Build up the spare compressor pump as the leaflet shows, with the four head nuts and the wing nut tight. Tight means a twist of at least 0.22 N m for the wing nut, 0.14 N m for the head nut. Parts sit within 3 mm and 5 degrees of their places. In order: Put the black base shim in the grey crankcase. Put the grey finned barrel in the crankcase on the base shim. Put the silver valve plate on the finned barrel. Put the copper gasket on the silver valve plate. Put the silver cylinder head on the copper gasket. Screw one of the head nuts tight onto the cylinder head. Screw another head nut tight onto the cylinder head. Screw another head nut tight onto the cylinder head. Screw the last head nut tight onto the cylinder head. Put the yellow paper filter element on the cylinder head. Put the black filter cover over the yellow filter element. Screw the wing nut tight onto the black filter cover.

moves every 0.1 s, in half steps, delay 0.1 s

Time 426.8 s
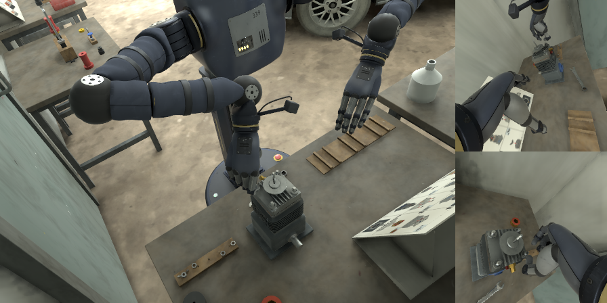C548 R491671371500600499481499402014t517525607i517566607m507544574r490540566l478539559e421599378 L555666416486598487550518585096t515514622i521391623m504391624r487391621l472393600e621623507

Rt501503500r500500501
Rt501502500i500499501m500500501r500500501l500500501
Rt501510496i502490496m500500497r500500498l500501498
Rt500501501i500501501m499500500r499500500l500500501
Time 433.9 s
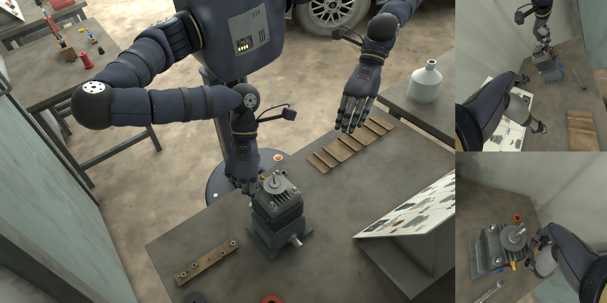C548 R490676372500600501482501402000t518536606i520552607m507548566r490542556l477542551e420603378 L555666416486598487550518585096t515514622i521391623m504391624r487391621l472393600e621623507

R502502499
hold
R500500500
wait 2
Rt503524483m500498499
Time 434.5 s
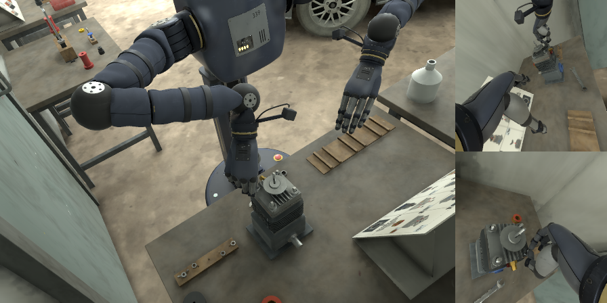C548 R490676372500600501482501402000t518536607i520552607m507548566r490543556l477542551e420603378 L555666416486598487550518585096t515514622i521391623m504391624r487391621l472393600e621623507

Rt503518489i503485490m500499499l501500500
Rt501506497i501495497m500500499l501500500
Rt500499500i500501500m500501500l500500501
Rt500498500i500503500l501500500
Rt500496500i499504500l501500500
Rt500495500i499505500m500500501r500499500l501500500
Rt500493501i499510500m500498504r500498504l501499503
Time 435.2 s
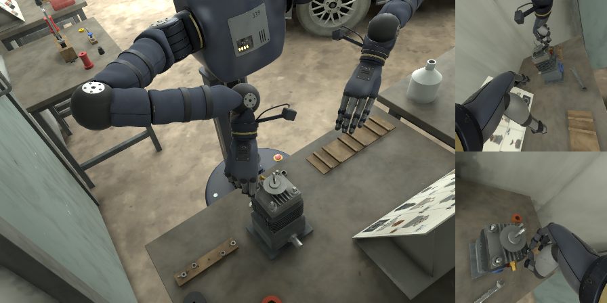C548 R490676372500600501482501402002t518534607i520554608m507548565r490543556l476542551e420603378 L555666416486598487550518585096t515514622i521391623m504391624r487391621l472393600e621623507

Rt500496500i499509500m499497506r500497506l502498505
Rt500499499m499497506r500499504l501499503
Ri499502500r500500502l501498503
Rm500499502r500500502l501499503
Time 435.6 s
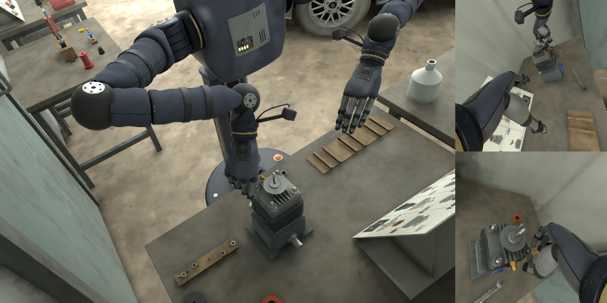C548 R490676372500600501482501402011t517528607i518564607m506545571r490540561l478540555e420603378 L555666416486598487550518585096t515514622i521391623m504391624r487391621l472393600e621623507

Rl501499503
Rm500500501r500500502
Rm500500501r500500502l500500502
Rr500500502l500500501
Rr500500502
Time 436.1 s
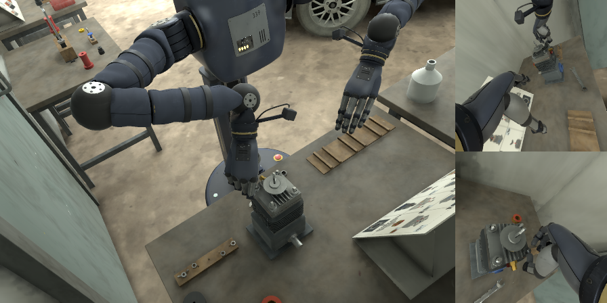C548 R490676372500600501482501402010t518529606i518565607m506544574r490540564l479539559e420603378 L555666416486598487550518585096t515514622i521391623m504391624r487391621l472393600e621623507

hold
Rr500500501
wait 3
R503506501500502500500
R504512502500504500500
R504512502500506500500
R503508501500508500500
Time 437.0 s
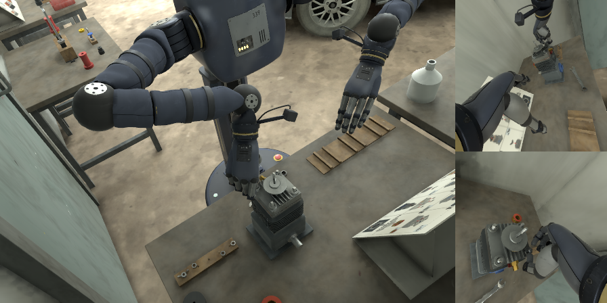C548 R490677372500600501481501402010t518529606i518565607m506544574r490540566l479539559e421603377 L555666416486598487550518585096t515514622i521391623m504391624r487391621l472393600e621623507

R501504502498508501500
Rt500500501
R500504500500502500500
hold
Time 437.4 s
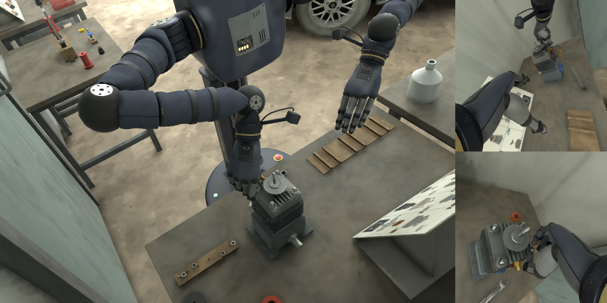C548 R491678373500600500476500403010t517529606i518565608m506544574r490540566l478539559e423604377 L555666416486598487550518585096t515514622i521391623m504391624r487391621l472393600e621623507

hold
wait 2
R499500498
R497498499
R499498498
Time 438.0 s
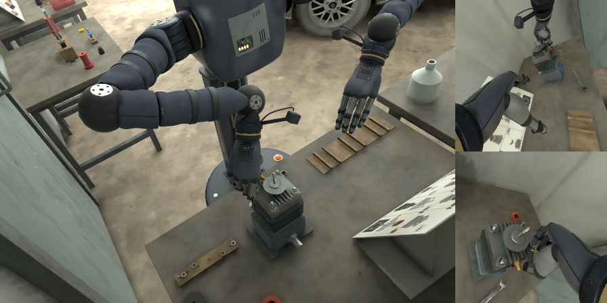C548 R491678373500600500476500403010t517529606i518565608m506544574r490540566l478539559e423604377 L555666416486598487550518585096t515514622i521391623m504391624r487391621l472393600e621623507

hold
R500498500
hold
hold
hold
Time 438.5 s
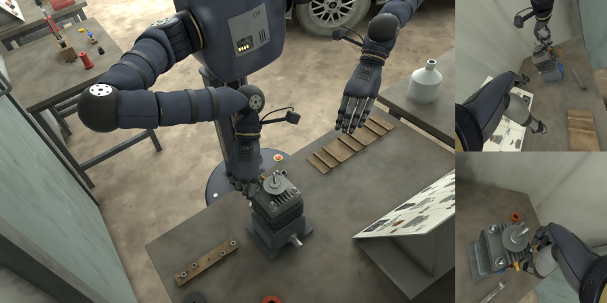C548 R490677372500600500476500403010t517529607i517565608m506544574r490540566l479539559e423604377 L555666416486598487550518585096t515514622i521391623m504391624r487391621l472393600e621623507

Rt500505500i500495500
hold
Ri500495500
Rt500497500i501495500
Ri501495500
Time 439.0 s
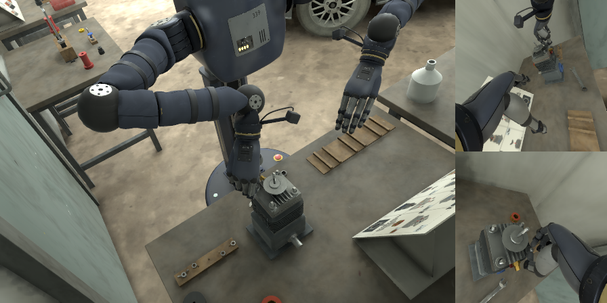C548 R490677372500600500476500403003t517533607i518560608m506544574r490540566l479539559e423604377 L555666416486598487550518585096t515514622i521391623m504391624r487391621l472393600e621623507

Ri500495500
Ri500495500
Rt500501499i500499499
Rt501505498i501497498m500500498r500500499l501500499
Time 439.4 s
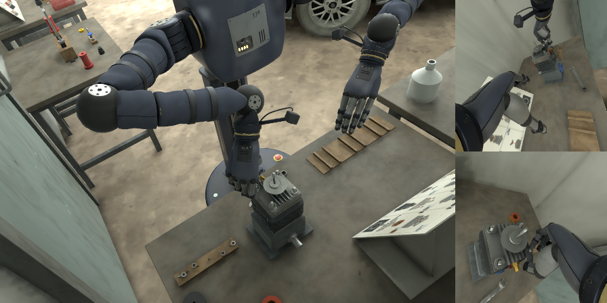C548 R490677372500600500475500403005t517529607i519555608m506544574r490540566l478539559e423604377 L555666416486598487550518585096t515514622i521391623m504391624r487391621l472393600e621623507

Rt501507498i501495497m500500497r500500497l501500497
Rm500500497
Rt500505498i501494497m500500497r500500497l501500497
Ri501493497m500500497r500500497l501501498
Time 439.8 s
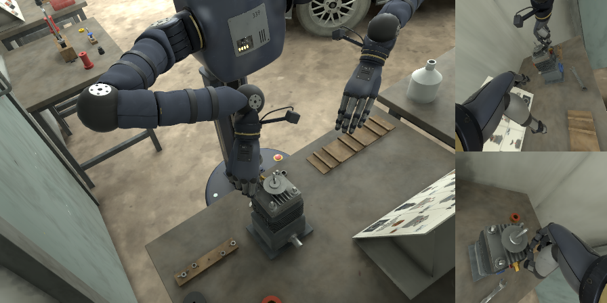C548 R490677372500600500476500403001t518534606i519556608m506545572r490540563l479539557e423604377 L555666416486598487550518585096t515514622i521391623m504391624r487391621l472393600e621623507

Rm500500497r500500497l501501498
Rm500500497r500500497l500500498
Rm500500497r500500497l500500498
Rm500500497l500501498
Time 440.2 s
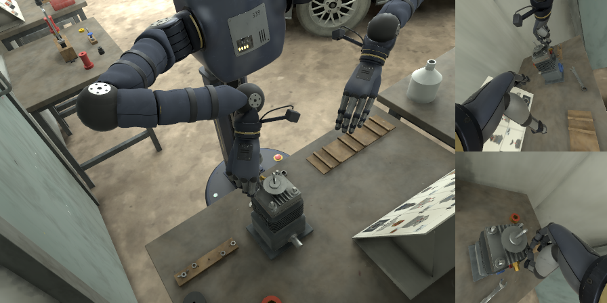C548 R490676372500600500476500403002t517534606i519557609m507545568r491540560l478540554e423603377 L555666416486598487550518585096t515514622i521391623m504391624r487391621l472393600e621623507

Rt500501500i500498499m499499506r499500507l501500506
Rt500504499i500496498r499500507l501499506
R500506500t501506498i501494497m499499502r500501502l501500502
Rt501506497i501493497m500500497r500500497l501501497
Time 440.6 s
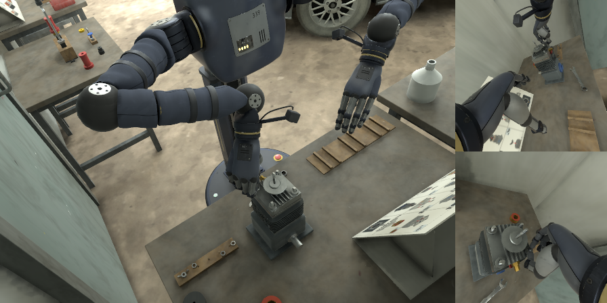C548 R490677372500600500476500403001t517534606i519556608m506544573r490540565l478539559e423603377 L555666416486598487550518585096t515514622i521391623m504391624r487391621l472393600e621623507

R499506503i501494497r500500497
Rm500500497r500500497l501501498
R499510503m499500497r500500497l500501498
Rl500501498
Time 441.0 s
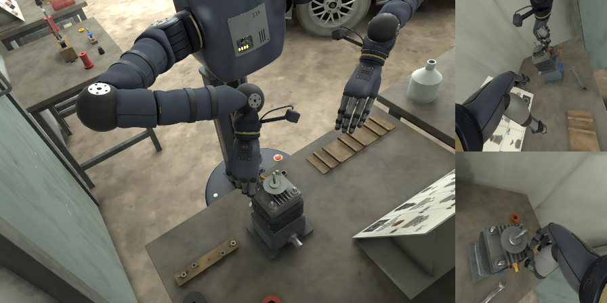C548 R490676372500600500476500403000t518535605i519556608m507546570r491540560l478541554e423603377 L555666416486598487550518585096t515514622i521391623m504391624r487391621l472393600e621623507

Rm499500497r500500497l500501498
Rl501501498
Rm499500497r499501498
R500500500500500500500l501500498
Rm499500497r499501499
Rr500502499
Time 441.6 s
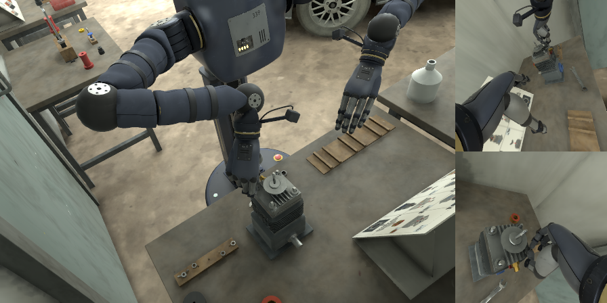C548 R490676372500600500476500403001t518535605i519556608m507547567r490540557l477542552e422603377 L555666416486598487550518585096t515514622i521391623m504391624r487391621l472393600e621623507

hold
R500500500
Rr499502500
Rm500499498
hold
Rl501500500
Rt500502499i500498498m499498501r499500502l501499502
Rt500498500i499505499m499498504r499499506l501499504
Rt500495502i499508499m499497508r500499507l502497506
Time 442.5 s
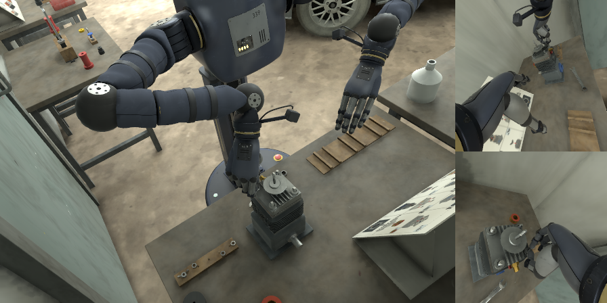C548 R490676372500600500476500403001t518535606i519556608m507546566r490542557l477541552e422603377 L555666416486598487550518585096t515514622i521391623m504391624r487391621l472393600e621623507

Rt500494503i499508500m499499505r500500507l502499505
Rt500496501m500499504r500499505l502499504
Rr500500502l501500502
Rr500499501
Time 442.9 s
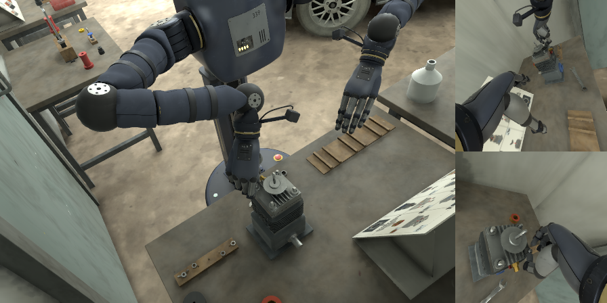C548 R490676372500600500476500403009t518530607i518564608m506544573r490541565l479539559e422603377 L555666416486598487550518585096t515514622i521391623m504391624r487391621l472393600e621623507

Rl500500501
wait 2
R499504503497502502500
R501508504492504503500
R501506504490504502500
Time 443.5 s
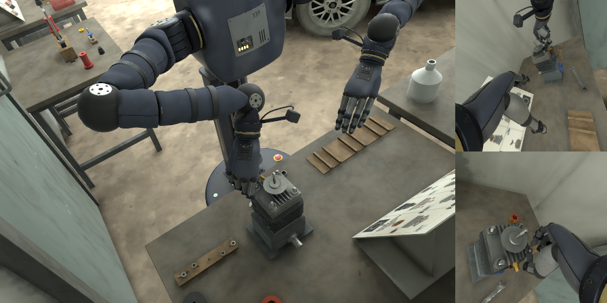C548 R490677372499600498475498403009t518530607i518564608m507544574r490540566l479539560e423603377 L555666416486598487550518585096t515514622i521391623m504391624r487391621l472393600e621623507

R501502504488504504500
R499502503488504504500
R498502501492504503500
R497502499497502502500
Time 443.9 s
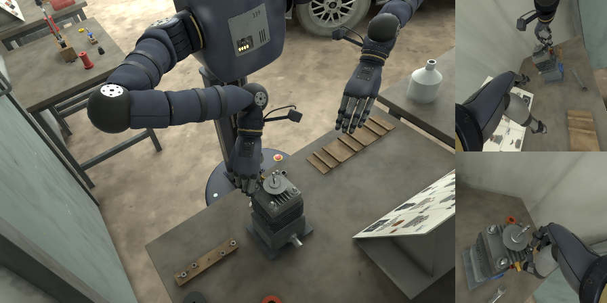C548 R490677373497599490472489405009t518530606i518564608m507544574r490540566l478539560e428604375 L555666416486598487550518585096t515514622i521391623m504391624r487391621l472393600e621623507

R499502498
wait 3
R501502497t500504500i500496499
R502502496t500505499i500495498m500500499r500501499l501500499
R502502496t501512495i502489494m500500497r500500497l501500497
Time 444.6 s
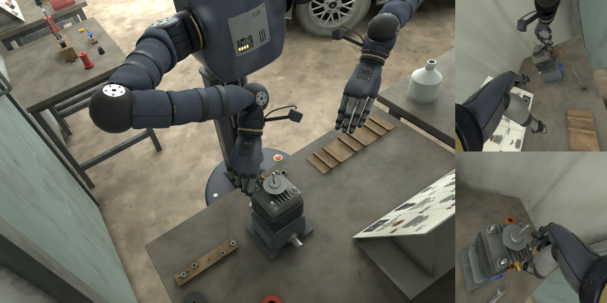C548 R490677373496599489472488405008t518530606i518564608m507544574r490540566l478539560e429604375 L555666416486598487550518585096t515514622i521391623m504391624r487391621l472393600e621623507

Rt502517491i503484491m500500497r500500497
Rt500498501i500501502m499500501r500500501l500500501
Rt500502499i500497499m500500501r500501500l500501500
Rt500506497i500493497m500500497r500501498l500501498
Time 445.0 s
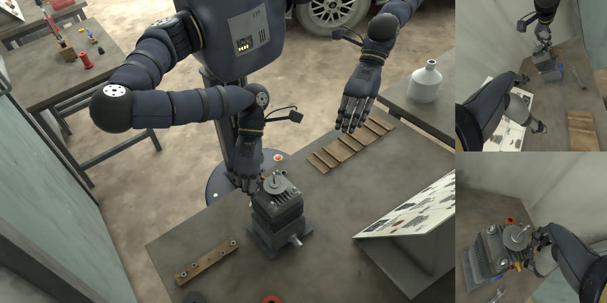C548 R490677373496599489471488405001t518535605i520558606m506544572r490540564l479539558e429604375 L555666416486598487550518585096t515514622i521391623m504391624r487391621l472393600e621623507

Rt500505498i500495498m500500497r500500497
Rt501505497i501495497m500500497r500500497l500500498
R499504498t502513493i502488493m500500497r500500497l500500498
Rt503520487i504482487m500500497l500501498
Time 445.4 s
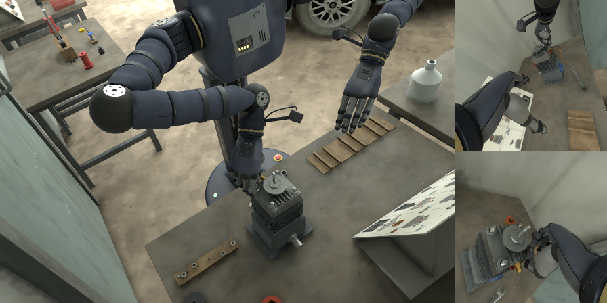C548 R490677372496599489472488405001t517534605i518558607m506544568r490541561l479540555e429604375 L555666416486598487550518585096t515514622i521391623m504391624r487391621l472393600e621623507

R499506498m500500497r500501497l500501498
Rt503522486i505479486m500500497l500501498
Rm500500497r500501498l500501498
Rm500501498r499501498l500501498
Rm500501498
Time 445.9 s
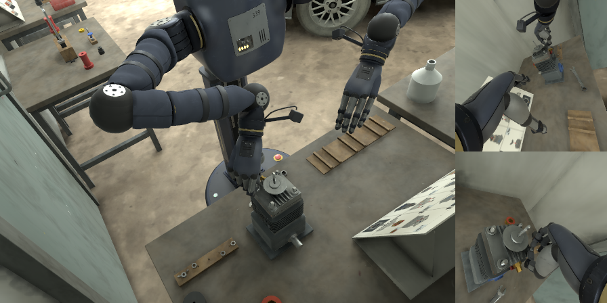C548 R490677372496599489472488405001t517535606i518558607m506544564r490542557l478542552e429604375 L555666416486598487550518585096t515514622i521391623m504391624r487391621l472393600e621623507

hold
hold
R499508498500506500500
R499508498500514500500
R499508498501516502500
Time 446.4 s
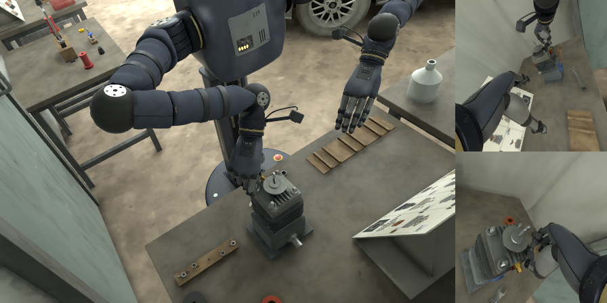C548 R490677372496599489469488406002t517535606i518558607m506545563r490542556l478542551e430604375 L555666416486598487550518585096t515514622i521391623m504391624r487391621l472393600e621623507

R499508498501516502500
R499508498500516500500
R497506499500516500500
R497508499501516502500
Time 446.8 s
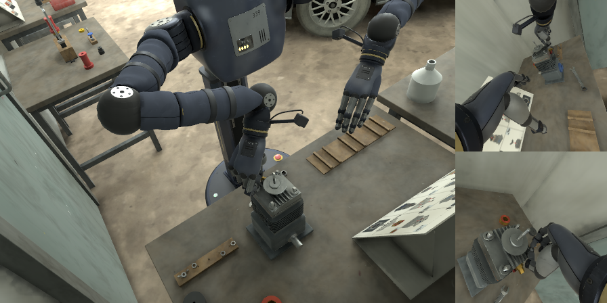C548 R490677372495599489458488410001t516535606i518558607m506545563r490542556l478542551e433605375 L555666416486598487550518585096t515514622i521391623m504391624r487391621l472393600e621623507

R497508499501516502500e516500499
R497508499500516500500
R497508499500516500500e517492500
R494512499501512502500t504520489i505480487r500501499l501500500
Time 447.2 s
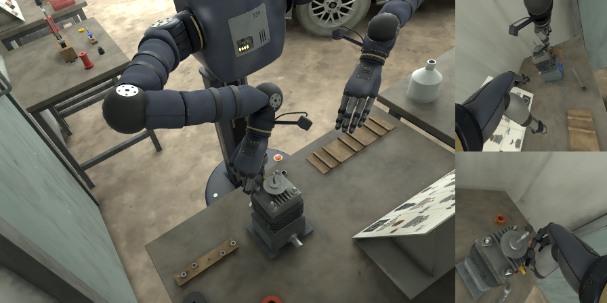C548 R491677372494599489448488416000t517538603i519556606m507545563r490542557l477542551e436605374 L555666417486598487550518585096t515514622i521391623m504391624r487391621l472393600e621623507

R494512499501508502500i504480487
R496514501503508501500
R494514499503506501500e509498499
R494514499504506502500
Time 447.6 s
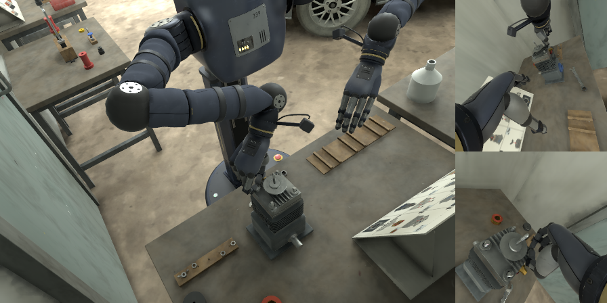C548 R491676373494599490442488419000t517538604i519556607m506545562r490543556l477542551e438604374 L555666416486598487550518585096t515514622i521391623m504391624r487391621l472393600e621623507

R496514501502506503500
R494514499501510502500
R494514499503514501500
R494514499503516501500e513500501
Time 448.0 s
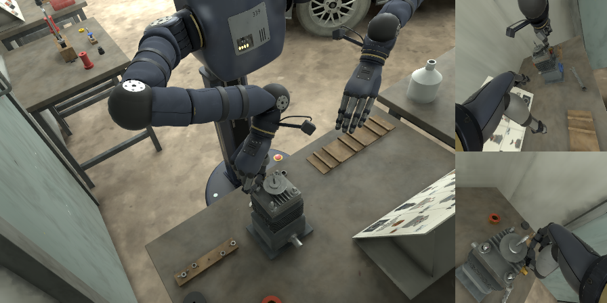C548 R491676373493599490438488423000t516538604i519555607m506545562r490543556l477542551e439603374 L555666416486598487550518585096t515514622i521391623m504391624r487391621l472393600e621623507

R494516499501516502500
hold
Re504500499
hold
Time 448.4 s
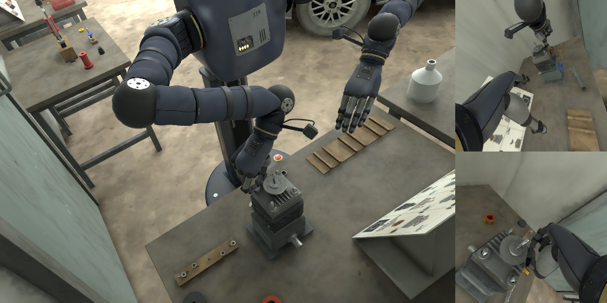C548 R491676373492599491432488428000t516538604i519555607m506545562r490543556l477542551e442603374 L555666417486598487550518585096t515514622i521391623m504391624r487391621l472393600e621623507

hold
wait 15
R498502497500500500500
hold
Rt506521486
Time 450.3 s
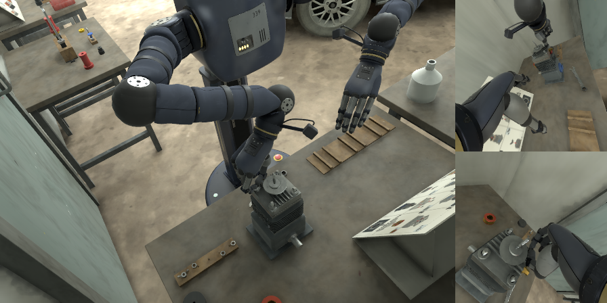C548 R491676373492599491432487428000t516538604i519555607m506545562r490543556l477542551e442602375 L555666416486598487550518585096t515514622i521391623m504391624r487391621l472393600e621623507

R499504498
hold
R499500498500500500500
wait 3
R500500500
hold
hold
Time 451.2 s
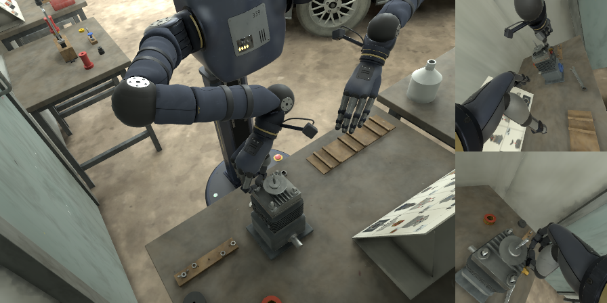C548 R491676373492599490432487428000t516538605i519555608m506545562r490543556l477542551e442601375 L555666416486598487550518585096t515514622i521391623m504391624r487391621l472393600e621623507

hold
Rt504515491i502486490l501500500
Rt501505497i500495497l501500500
Rt500499500i500501500l500500501
Rt500497500i500502500l501500500
Rt500496500i500504500l501500500
Rt500495500i499506500m500500501l501500500
Rt501493501i499509500m500499505r500498504l501499503
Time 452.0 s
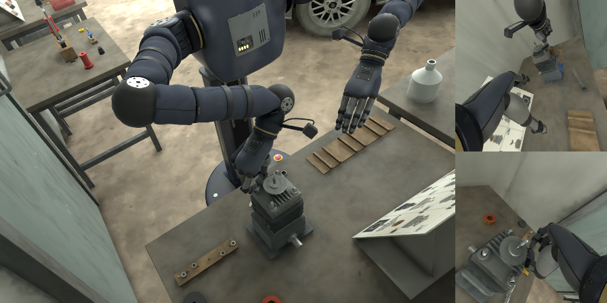C548 R491676372492599490432487428001t516535605i519558608m506545562r490543556l477542551e442601375 L555666416486598487550518585096t515514622i521391623m504391624r487391621l472393600e621623507

Ri499507500m500498507r500499504l501498505
Rt501496501i499504500m500498508r500498507l501499503
Rm500500506r500500504l501498503
Rm500501504r500501503l501499503
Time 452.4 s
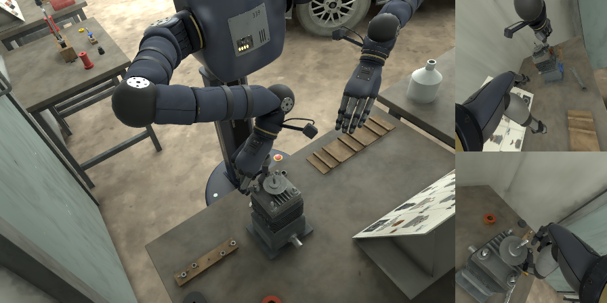C548 R491676372492599490432487428010t517528606i518566608m506543571r490541562l478540555e442601375 L555666416486598487550518585096t515514622i521391623m504391624r487391621l472393600e621623507

R497500499503498501500r500500502l501499503e498492501
R494494499503496501500e495480503
R491480497503492501500m500500501r500499501l500500502e486466507
R485470493503486501500r500499501
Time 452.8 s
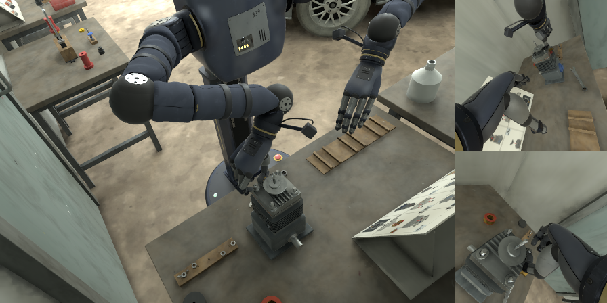C548 R490675372492599492434488426012t517528606i518566608m506544574r490541564l479539559e442599375 L555666416486598487550518585096t515514622i521391623m504391624r487391621l472393600e621623507

R471474483505476497500r500499501
R458486475507470495500r500500501
R452492470507466495500
R451492468508466497500
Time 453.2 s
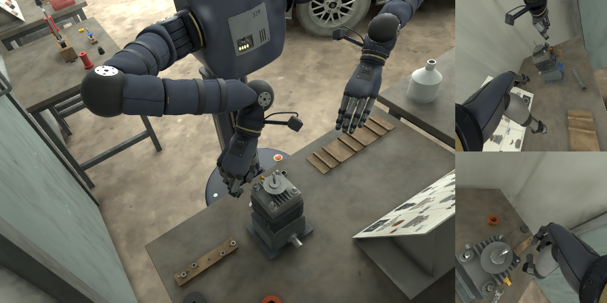C548 R483671368495600494448493415011t517528606i518566608m506544574r490540566l478539560e429595377 L555666416486598487550518585096t515514622i521391623m504391624r487391621l472393600e621623507

R452492470508466497500
R457494476507466495500
R462498480505466497500e408538539
R471504483503464498500
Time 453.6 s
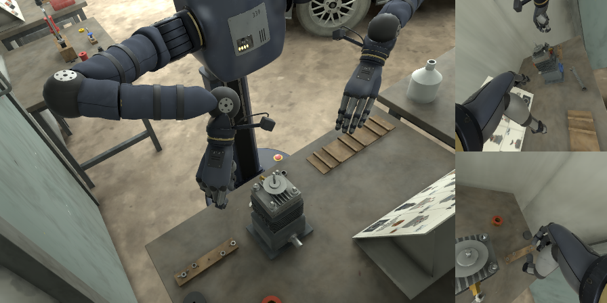C548 R474669362499600499472499404011t517528606i518566608m506544574r490540566l478539560e406598384 L555666416486598487550518585096t515514622i521391623m504391624r487391621l472393600e621623507

R482512488502464499500
R490514492500464500500e452536529
R494514495500464500500
R493512493500466500500
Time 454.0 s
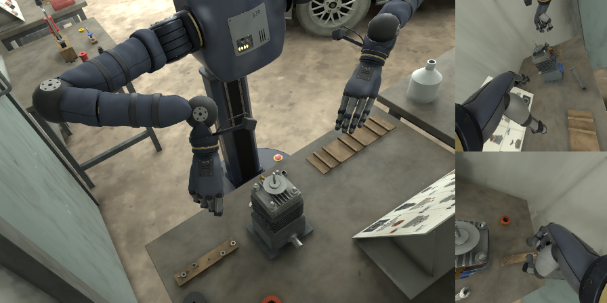C548 R470672360499600501499501400011t517528606i518566608m506544574r490540566l478539560e392606391 L555666416486598487550518585096t515514622i521391623m504391624r487391621l472393600e621623507

R491510494499466498500
R491510494499464498500
R491512494500464500500
R491512494500464500500
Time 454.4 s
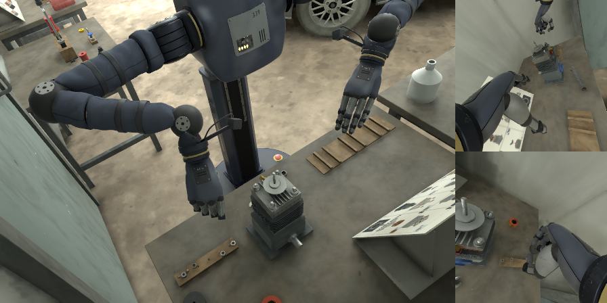C548 R468674358499600500526500403011t517528606i518566608m506544574r490540566l478539560e384611398 L555666416486598487550518585096t515514622i521391623m504391624r487391621l472393600e621623507

R493512493500464500500
R493510493500466500500
R492512496500466500500
R491512494500464500500
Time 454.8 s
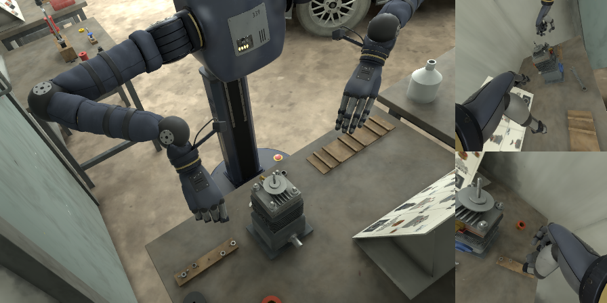C548 R467677357499600500551501414011t517528606i518566608m506544574r490540566l478539560e379615403 L555666416486598487550518585096t515514622i521391623m504391624r487391621l472393600e621623507

R491512494502464499500
R493512493500464500500
R493512493499464498500
R493512493500464500500
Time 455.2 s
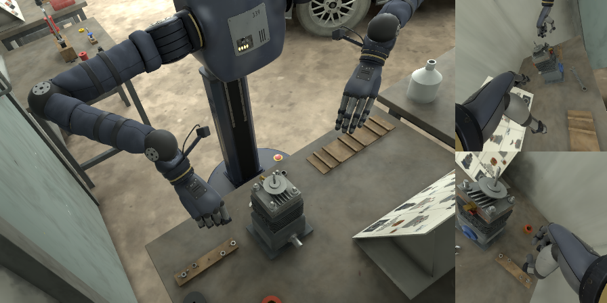C548 R465679356499600500572501431011t517528606i518566608m506544574r490540566l478539560e376617406 L555666416486598487550518585096t515514622i521391623m504391624r487391621l472393600e621623507

R491510494500464500500
R492510496500464500500
R492512496500464500500
R494516495500464500500
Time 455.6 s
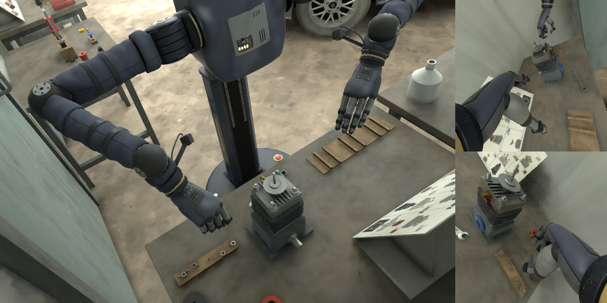C548 R463682354499600500588501453011t517528606i518566608m506544574r490540566l478539560e376617407 L555666416486598487550518585096t515514622i521391623m504391624r487391621l472393600e621623507

R494522495499464498500
R496530498499464498500
R499538498500464500500
R503544501500464500500
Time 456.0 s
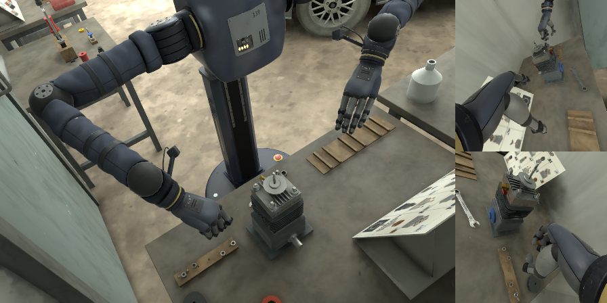C548 R462687354500600500598500478011t517528606i518566608m506544574r490540566l478539560e378617404 L555666416486598487550518585096t515514622i521391623m504391624r487391621l472393600e621623507

R503546501500464500500
R500546500500464500500
R498546497498464501500
R498548497498464501500
